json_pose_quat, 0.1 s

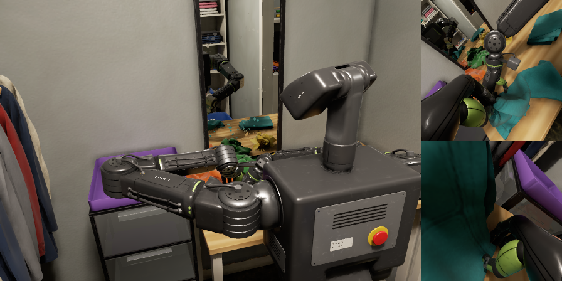R 520 82 816, 1 5 -100, 21 98 5, 24, tips 16 30 122, 21 68 124, 4 71 124, -13 70 122, -28 72 109. L 389 118 978, 8 -4 -100, -91 41 -9, 0, tips 9 -52 120, 19 -57 126, 3 -59 127, -12 -50 122, -27 -51 109. Base. Camera -518 382 1580, 90 -18 -40, -22 -97 -6
{"right": {"position": [0.520, 0.082, 0.816], "rotation": [0.005, 0.104, 0.994, 0.024], "gripper": 0.024, "thumb": [0.016, 0.030, 0.122], "index": [0.021, 0.068, 0.124], "middle": [0.004, 0.071, 0.124], "ring": [-0.013, 0.070, 0.122], "little": [-0.028, 0.072, 0.109]}, "left": {"position": [0.389, 0.118, 0.978], "rotation": [0.023, -0.540, 0.841, -0.037], "gripper": 0.000, "thumb": [0.009, -0.052, 0.120], "index": [0.019, -0.057, 0.126], "middle": [0.003, -0.059, 0.127], "ring": [-0.012, -0.050, 0.122], "little": [-0.027, -0.051, 0.109]}, "base": [0.000, 0.000, 0.000]}

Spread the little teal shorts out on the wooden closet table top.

{"right": {"position": [0.520, 0.082, 0.813], "rotation": [0.004, 0.105, 0.994, 0.026], "gripper": 0.010, "thumb": [0.017, 0.039, 0.120], "index": [0.021, 0.062, 0.123], "middle": [0.004, 0.066, 0.124], "ring": [-0.013, 0.066, 0.122], "little": [-0.028, 0.067, 0.109]}, "left": {"thumb": [0.019, -0.072, 0.108], "index": [0.020, -0.036, 0.117], "middle": [0.005, -0.046, 0.121]}}
